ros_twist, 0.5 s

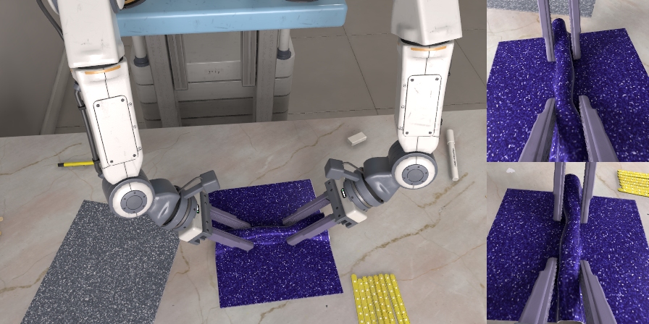R 725 34 776, -3 72 -70, 100 4 0, 27. L 721 122 776, 3 -72 -70, -100 -4 0, 28. Camera 1120 -5 1475, -63 6 -78, 9 100 0

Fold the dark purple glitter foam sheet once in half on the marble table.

right_twist: {linear: {x: 0.000, y: 0.000, z: 0.053}, angular: {x: 0.00, y: 0.00, z: 0.00}}
right_gripper: {position: 0.023}
left_twist: {linear: {x: 0.000, y: -0.002, z: 0.054}, angular: {x: 0.01, y: 0.00, z: 0.00}}
left_gripper: {position: 0.013}
